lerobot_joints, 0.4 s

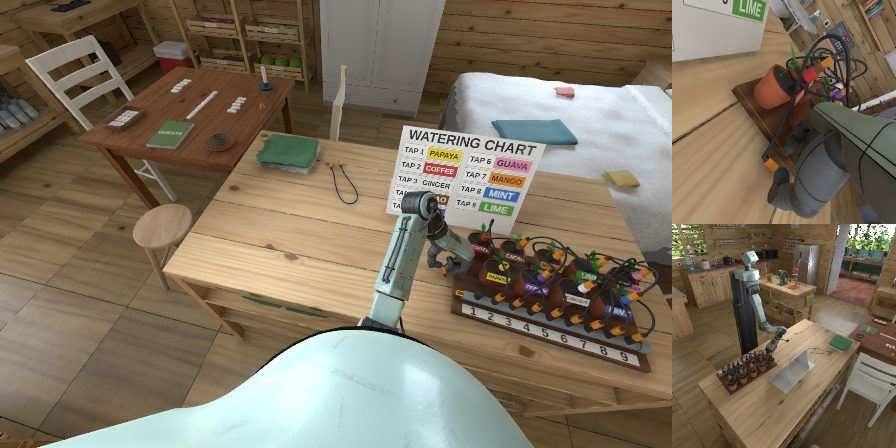R joints 8 22 95 -45 -112 51, 557 -207 851, -25 -6 -97, 11 -99 3, 12, tips 22 35 129, 23 78 130, 8 53 89, -14 49 80. Torso joints 602. Base. Camera 103 18 1575, 59 15 -79, 25 -97 0
{"j1.pos": 8.2, "j2.pos": 21.7, "j3.pos": 95.2, "j4.pos": -45.3, "j5.pos": -112.0, "j6.pos": 50.8, "grip.pos": 10, "thumb_x.pos": 22.5, "thumb_y.pos": 34.5, "thumb_z.pos": 128.7, "index_x.pos": 23.2, "index_y.pos": 78.4, "index_z.pos": 130.3, "middle_x.pos": 8.2, "middle_y.pos": 52.8, "middle_z.pos": 89.2, "ring_x.pos": -13.5, "ring_y.pos": 48.6, "ring_z.pos": 79.7, "t1.pos": 602.1, "forward.pos": 0.0, "left.pos": 0.0, "turn_left.pos": 0.0}

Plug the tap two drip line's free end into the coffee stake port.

{"j1.pos": 8.3, "j2.pos": 21.5, "j3.pos": 95.1, "j4.pos": -45.1, "j5.pos": -111.6, "j6.pos": 51.4, "grip.pos": 10, "thumb_x.pos": 22.4, "thumb_y.pos": 34.0, "thumb_z.pos": 128.7, "index_x.pos": 23.4, "index_y.pos": 78.6, "index_z.pos": 130.4, "middle_x.pos": 8.2, "middle_y.pos": 52.8, "middle_z.pos": 88.8, "ring_x.pos": -13.5, "ring_y.pos": 48.6, "ring_z.pos": 79.8, "t1.pos": 602.0, "forward.pos": 0.0, "left.pos": 0.0, "turn_left.pos": 0.0}
